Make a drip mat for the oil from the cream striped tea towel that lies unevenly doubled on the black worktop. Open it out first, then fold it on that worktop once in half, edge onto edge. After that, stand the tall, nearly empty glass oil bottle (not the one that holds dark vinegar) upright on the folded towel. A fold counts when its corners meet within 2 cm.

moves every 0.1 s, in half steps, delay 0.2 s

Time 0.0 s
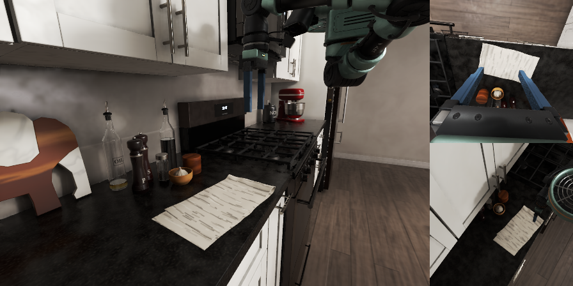C515 R527513388500600500445500416080e588462346

hold
R497506499497512499500
R491516500496532500500
R487526500493550499500
R482532500490562498500e473520500
R482536500490568498500e474520502
R480536501490570498500e474522502
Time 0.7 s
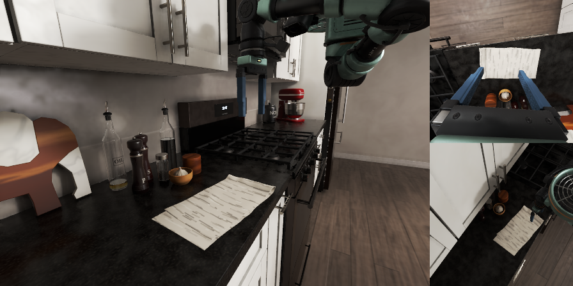C515 R524519388500600495420497440080e583466346

R480536501490570498500e478524500
R480534501491570500500e482524500
R480534501491570500500e487522500
R480536501490572498500e487522500
R479536502490572498500e490522498
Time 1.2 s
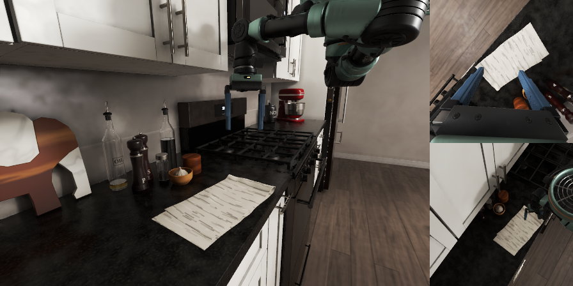C515 R519528388496599488400496497080e578471346

R479534502488570499500e491516500
R479534502490570503500e499518498
R479534504494570505500e512524492
R478534504496570511500e521530489
R476534505498570514500e531532487
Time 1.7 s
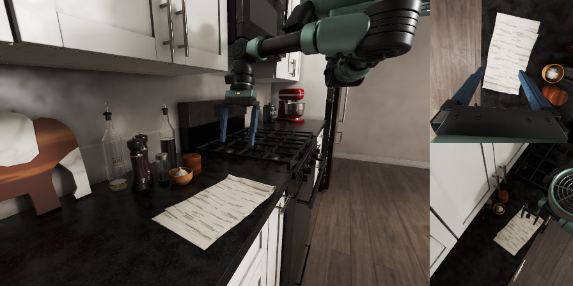C515 R512539389485598485425499566080e576478346

R476536505498568514500
R477534507499568516500
R478534509499570516500
R479534508499570516500
R479534508499570516500
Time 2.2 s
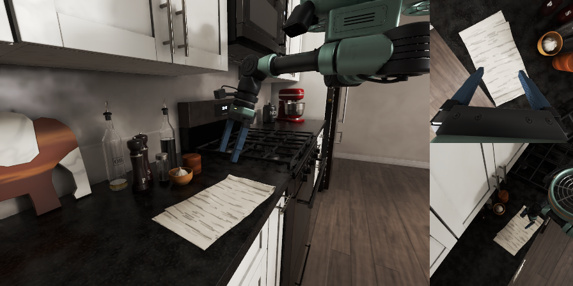C515 R506548391466594500483493598080e586488342

R479534508498570514500
R483530506497560513500e517520498
R489522505498546510500
R495514507499532507500e501468497
R497508504500518504500e491430496
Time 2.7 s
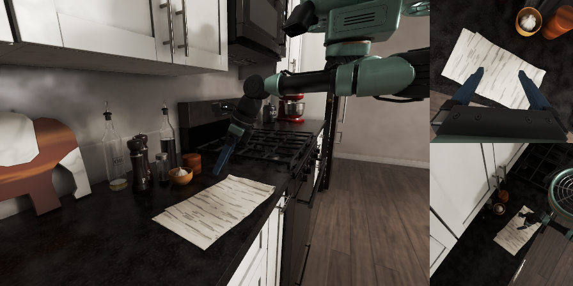C515 R501556393460590520537496593080e591495342

hold
hold
Re498492501
R500500500
hold
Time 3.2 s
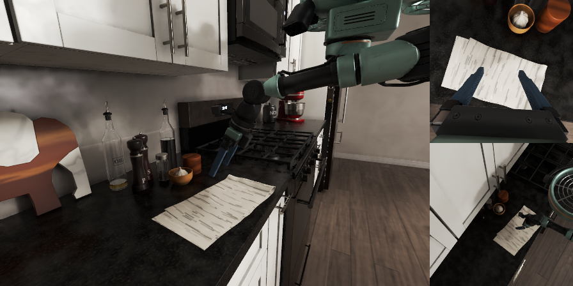C515 R501558393460588525547497588080e590487341

hold
hold
R497500499
R492500497497500504500
R486498498497498508500
R482498500496498511500e496498500
